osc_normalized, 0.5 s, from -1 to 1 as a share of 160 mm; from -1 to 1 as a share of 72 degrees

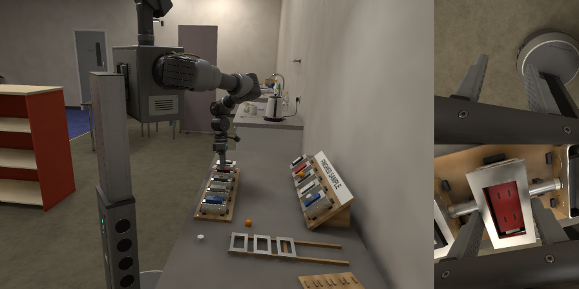R 415 -28 91, -1 -18 -98, -64 -76 14, 57. L 357 467 205, 0 0 -100, 2 -100 0, 45. Base. Camera -359 -1184 619, 51 81 -29, 85 -53 2

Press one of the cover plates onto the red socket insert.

[0.005, -0.046, -0.037, 0.051, -0.005, 0.000, 0.16, 0.000, 0.000, 0.000, 0.000, 0.000, 0.000, 0.18, 0.000, 0.000, 0.000]
